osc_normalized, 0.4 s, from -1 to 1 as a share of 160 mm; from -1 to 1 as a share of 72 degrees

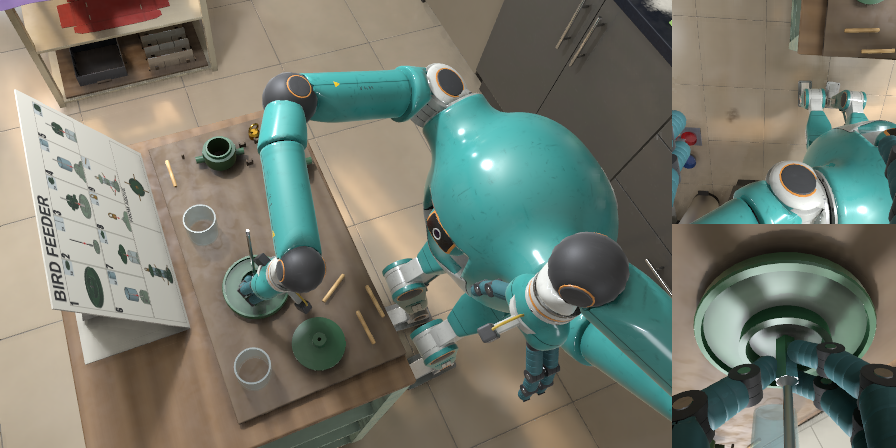R 529 -36 49, 23 -39 -89, 86 50 0, 4, tips 0 -12 145, 12 11 145, -12 9 145. L 261 265 313, 0 0 -100, 0 -100 0, 126, tips 0 75 145, 12 -74 147, -12 -74 147. Base. Camera 597 357 1019, -23 -41 -88, -93 37 7

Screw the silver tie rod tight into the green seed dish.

[0.003, -0.018, 0.007, 0.005, -0.004, 0.490, 0.75, 0.000, -0.063, 0.005, 0.000, 0.054, 0.004, 0.000, 0.059, 0.007, 0.000, 0.000, 0.000, 0.000, 0.000, 0.000, -1.00, 0.000, 0.000, 0.000, 0.000, 0.000, 0.000, 0.000, 0.000, 0.000, 0.000, 0.000, 0.000]
